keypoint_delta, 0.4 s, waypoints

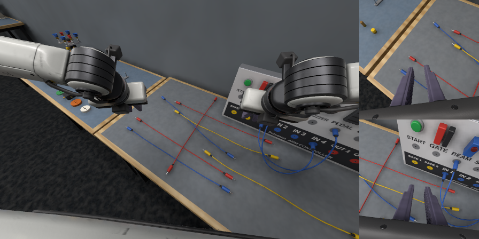R 242 326 293, 19 84 51, 94 0 -34, 24. L -163 326 334, -8 84 54, 99 0 14, 24. Base. Head 6 50. Camera 508, 0 76 65, 100 0 0

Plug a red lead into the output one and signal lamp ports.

R500500500499500500499499500 L500500500 B500500529
